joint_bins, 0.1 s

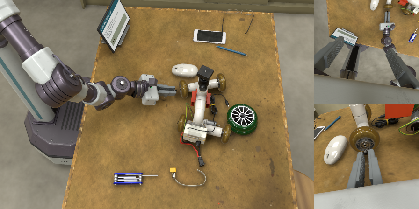R joints 50 37 -120 75 44 -26 -100, 616 -208 828, 89 25 -38, 27 -96 -1, 11. L joints 146 -15 -140 76 -30 66 -166, 510 -70 1290, 0 0 -100, 0 -100 0, 104. Torso joints 835. Camera 629 -891 1896, -6 50 -86, 100 8 -2

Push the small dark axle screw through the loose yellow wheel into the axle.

128 127 129 126 126 129 129 0 128 128 128 128 128 128 128 255 128
